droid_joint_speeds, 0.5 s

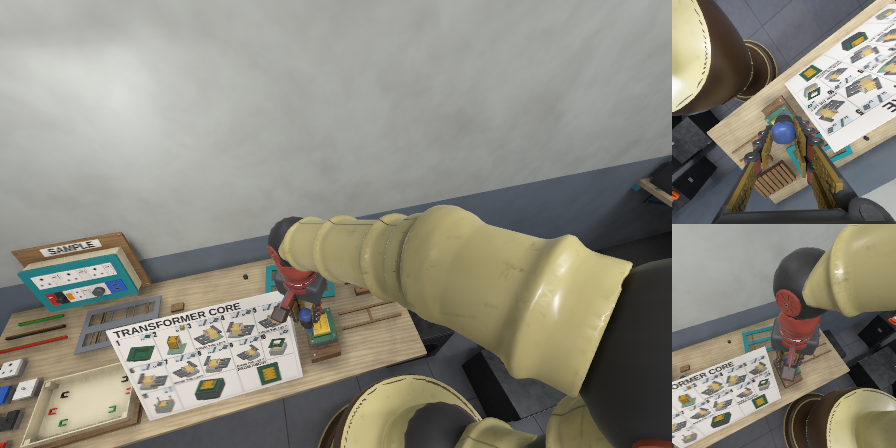R joints -30 -19 27 120 0 51 62, 335 179 1049, 0 0 -100, 53 85 0, 31. Torso joints 198. Base. Camera 50 175 1687, 64 -15 -75, -22 -97 0

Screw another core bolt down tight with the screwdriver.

[0.00, 0.00, 0.00, 0.00, -0.01, 0.00, -1.95, 0.81, 0.000, 0.000, 0.000, 0.000]
